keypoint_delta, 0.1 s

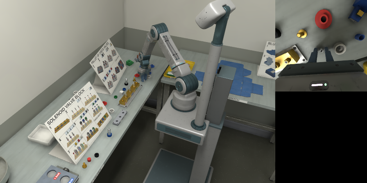R 68 1132 1677, -1 100 0, 69 0 73, 25. Base. Camera 1148, 1 60 80, 100 -1 0

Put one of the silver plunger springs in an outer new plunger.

R500500500517501518483501482 B500500500
